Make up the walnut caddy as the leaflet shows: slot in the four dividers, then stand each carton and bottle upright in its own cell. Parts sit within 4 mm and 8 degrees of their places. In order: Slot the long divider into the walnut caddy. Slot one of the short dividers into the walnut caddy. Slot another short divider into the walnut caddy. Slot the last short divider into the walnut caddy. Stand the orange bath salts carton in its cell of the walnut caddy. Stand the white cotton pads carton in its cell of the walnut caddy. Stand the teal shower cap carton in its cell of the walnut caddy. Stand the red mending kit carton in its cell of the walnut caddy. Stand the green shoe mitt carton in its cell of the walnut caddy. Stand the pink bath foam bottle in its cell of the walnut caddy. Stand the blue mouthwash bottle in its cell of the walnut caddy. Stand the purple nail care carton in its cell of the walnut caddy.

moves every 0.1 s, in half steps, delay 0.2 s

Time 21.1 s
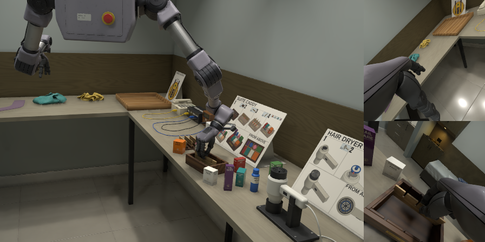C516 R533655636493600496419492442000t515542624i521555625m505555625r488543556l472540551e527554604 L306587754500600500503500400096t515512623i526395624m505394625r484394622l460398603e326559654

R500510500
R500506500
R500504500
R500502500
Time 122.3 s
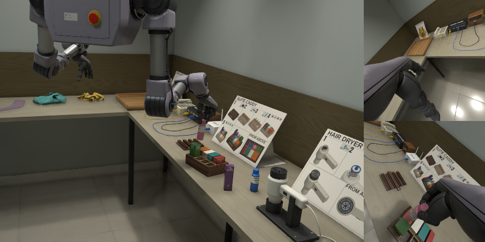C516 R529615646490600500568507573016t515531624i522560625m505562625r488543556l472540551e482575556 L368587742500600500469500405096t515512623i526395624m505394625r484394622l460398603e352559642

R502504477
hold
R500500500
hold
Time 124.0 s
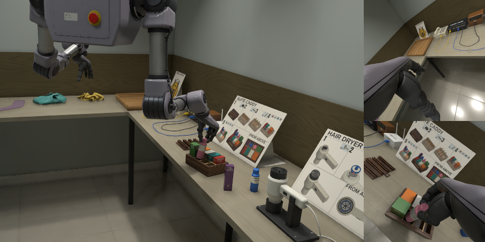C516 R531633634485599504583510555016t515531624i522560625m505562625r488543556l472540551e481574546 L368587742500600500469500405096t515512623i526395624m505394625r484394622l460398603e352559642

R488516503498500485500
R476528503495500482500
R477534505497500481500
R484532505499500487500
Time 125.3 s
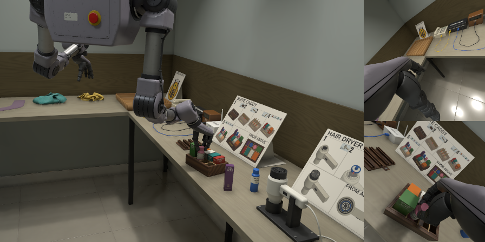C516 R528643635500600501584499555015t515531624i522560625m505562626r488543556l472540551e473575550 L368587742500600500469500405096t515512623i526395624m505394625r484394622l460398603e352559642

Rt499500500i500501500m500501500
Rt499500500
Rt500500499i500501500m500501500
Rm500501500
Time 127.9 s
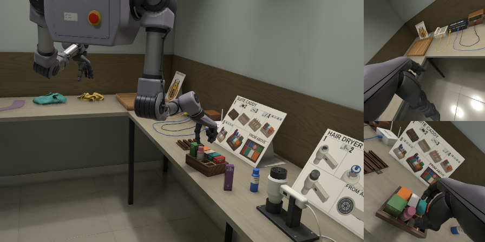C516 R533633630500600500587500550047t515516624i523578625m505578625r489540566l473538559e475574545 L368587743500600500469500405096t515512623i526395624m505394625r484394622l460398603e352559642

R598500405500538500500
R601500402500538500500
R601500402499538498500
R596498406497536499500
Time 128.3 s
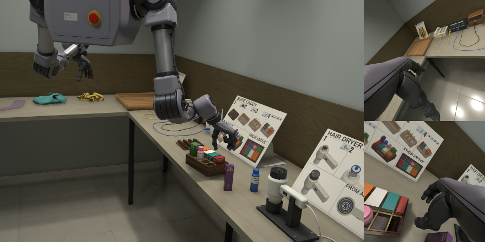C516 R553634611500600501597500526047t515516624i523578625m505578625r489540566l473538559e494569531 L368587742500600500469500405096t515512623i526395624m505394625r484394622l460398603e352559642

R592500410497534499500
R575506428499528498500
R552514448500522500500
R528522470500512500500
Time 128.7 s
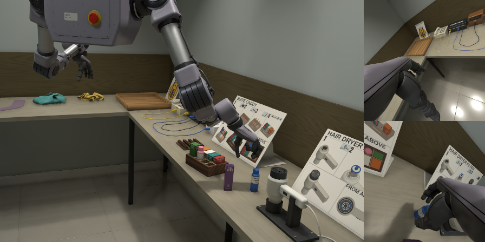C516 R574634590500600500600500499047t515516624i523578625m505578625r489540566l473538559e514558521 L368587742500600500469500405096t515512623i526395624m505394625r484394622l460398603e352559642

R512524490
R502516499
hold
hold
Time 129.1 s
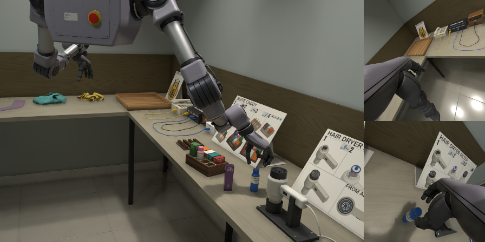C516 R582638583500600500599500489047t515516624i523578625m505578625r489540566l473538559e518556522 L368587742500600500469500405096t515512623i526395624m505394625r484394622l460398603e352559642

hold
R497520499500502500500t500502500i500499500m500498500
R497538499t500505500i500496500m500495500
R496538500t500505500
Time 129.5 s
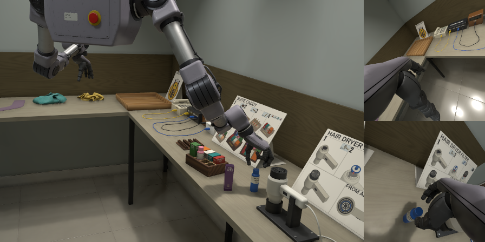C516 R582638583500600500599500489047t515516624i523578625m505578625r489540566l473538559e517556522 L368587742500600500469500405096t515512623i526395624m505394625r484394622l460398603e352559642

R498526501t500505500i500496500m500495500
R502512499t500504500i500496500m500495500
Rt500504500i500496500m500495500
Rt500504500i500496500m500495500
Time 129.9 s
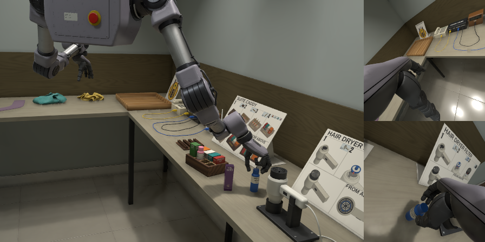C516 R582645583500600500599500488038t515520624i523574625m505573625r489540566l473538559e514560526 L368587742500600500469500405096t515512623i526395624m505394625r484394622l460398603e352559642

Rt500504500i500496500m500495500
Rt500504500i500496500m500495500
Rt500504500i500496500m500495500
Rt500505500i500496500m500495500
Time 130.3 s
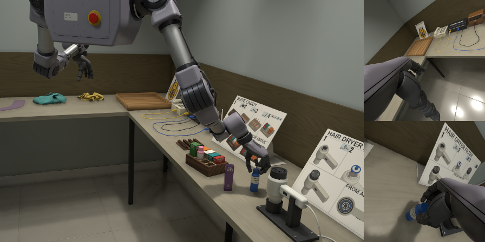C516 R582646583500600500599500488028t515525624i522569625m505566625r489540566l473538559e514560526 L368587742500600500469500405096t515512623i526395624m505394625r484394622l460398603e352559642

Rt500505500i500496500m500499500
Rt500499500i500496500
Ri500496500m500500499
Rt500509498i500498499m500495498
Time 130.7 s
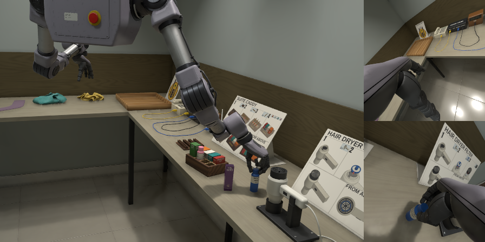C516 R582646583500600500599500488020t515528625i522564625m505563626r489540566l473538559e514560526 L368587742500600500469500405096t515512623i526395624m505394625r484394622l460398603e352559642

Rt502524493i499493498m500489496r500500498l500500498
R500498500t503530489i499490496m500487494r500500497
R498492501t503527490i499489496m500486494l500500497
R500480500i499487495m500485493r500500497
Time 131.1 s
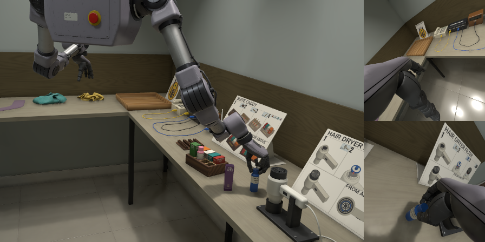C516 R582646583500600500599500488018t515530624i522563625m505563625r489540566l473538559e514560526 L368587742500600500469500405096t515512623i526395624m505394625r484394622l460398603e352559642

R502470499t503526490m500484493r500500497l500500498
R503456501l500500498
R500452500498500501500t503531487i499486495m500483492r500500497l500500498
R500468500t504534485i499484494m500481491l500501498
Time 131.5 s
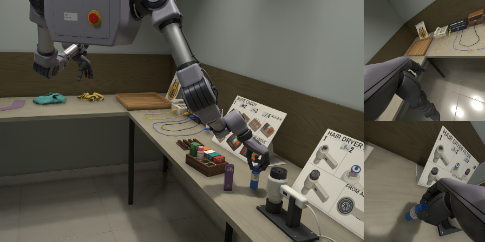C516 R582642583500600500599500488016t515531624i522562625m505563625r489540562l473538556e515558524 L368587742500600500469500405096t515512623i526395624m505394625r484394622l460398603e352559642

R500490500t504535484i499483494r500501497l500501498
Rl500501498
Rm500480490r500501498l500501498
R501496502
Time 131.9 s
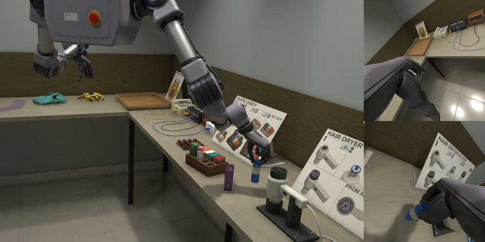C516 R582635583500600500599500488016t515531624i522562625m505563625r489540559l473539553e519554520 L368587742500600500469500405096t515512623i526395624m505394625r484394622l460398603e352559642

R500484500
R500464500r500501499l500501499
R502436499
R501416502
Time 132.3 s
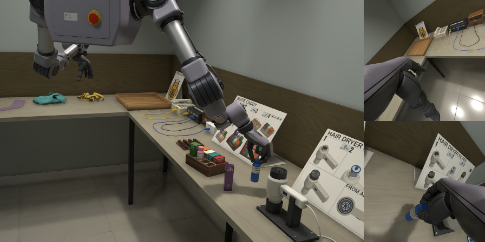C516 R582634583500600500599500488016t515532624i522562625m505563625r488541557l472540551e520553520 L368587743500600500469500405096t515512623i526395624m505394625r484394622l460398603e352559642

R492422510500496500500
R476440522501490502500
R451468546503478505500
R430490566504468507500
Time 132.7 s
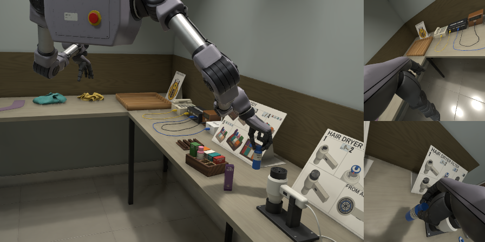C516 R581619584501600500599499489016t515532624i522562625m505563625r488542556l472540550e531540514 L368587742500600500469500405096t515512623i526395624m505394625r484394622l460398603e352559642

R412500582505462508500
R403500593505456508500
R401500598505454508500
R402500595504456510500
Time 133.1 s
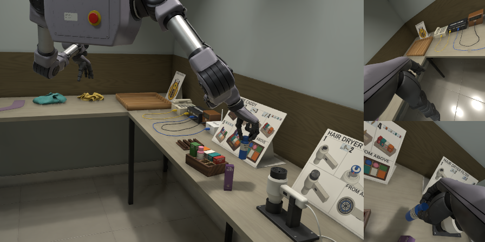C516 R567615596496600502599504511016t515532624i522562625m505563625r488542556l472540550e524547515 L368587742500600500469500405096t515512623i526395624m505394625r484394622l460398603e352559642

R407500592504458510500
R420502579503462508500
R443504555502472506500
R465506534500482504500
